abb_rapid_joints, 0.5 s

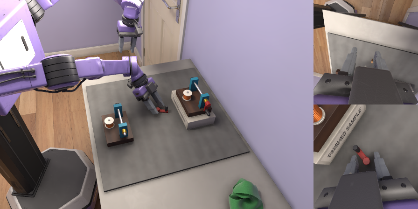R joints 98 -18 49 59 -79 -80 135, 609 56 30, 58 -30 -76, -46 -89 0, 40. L joints 119 63 62 108 76 108 -62, 447 279 161, -16 -6 -98, 92 36 -17, 42. Torso joints 757. Base. Camera 635 -656 790, -3 69 -72, 100 8 3
T_ROB_R: MoveAbsJ [97.5,-17.6,49.0,58.8,-79.0,-80.3,135.5], vmax, fine, tool0;
T_ROB_R: g_MoveTo 39.8;
T_ROB_L: MoveAbsJ [118.5,62.9,62.1,108.4,75.6,107.9,-61.7], vmax, fine, tool0;
T_ROB_L: g_MoveTo 42.1;
Set_torso [757.4];
Set_base [0.0,0.0,0.0];

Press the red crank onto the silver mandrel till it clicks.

T_ROB_R: MoveAbsJ [97.3,-17.7,49.1,58.2,-78.6,-80.5,134.7], vmax, fine, tool0;
T_ROB_R: g_MoveTo 9.8;
